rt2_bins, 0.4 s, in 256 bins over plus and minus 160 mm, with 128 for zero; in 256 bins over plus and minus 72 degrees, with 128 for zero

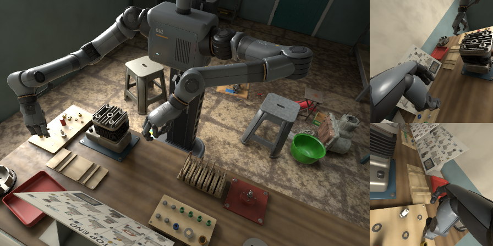R 617 -341 78, -1 1 -100, 66 76 0, 23, tips 17 19 108, 26 73 109, 6 44 75, -13 40 67. L 505 144 244, 0 0 -100, -83 56 0, 47, tips 17 -15 124, 26 -78 125, 6 -78 125, -13 -40 66. Base. Camera 947 400 832, -65 -24 -72, -43 90 9

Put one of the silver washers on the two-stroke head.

0 136 128 97 128 128 130 224 128 127 128 127 124 128 128 127 127 128 128 127 128 128 128 128 128 128 129 128 128 128 128 128 128 128 128 128 128 128 128 128 128 128
